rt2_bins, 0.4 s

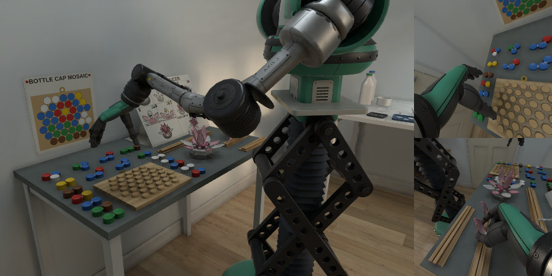R 137 -457 49, -46 35 -81, 59 80 1, 12, tips 14 27 124, 15 66 126, 6 43 72, -10 41 63, -21 39 57. L 549 14 166, 0 0 -100, -100 0 0, 96, tips 15 12 123, 21 -106 124, 4 -106 125, -13 -107 122, -28 -104 102. Base. Camera 279 882 476, 0 -95 -32, -100 0 1

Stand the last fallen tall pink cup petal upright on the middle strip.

0 128 128 126 129 127 128 255 128 128 128 128 128 128 128 128 128 128 128 128 128 128 128 128 128 128 128 128 128 0 128 128 128 128 128 128 128 128 128 128 128 128 128 128 128 128 128 128
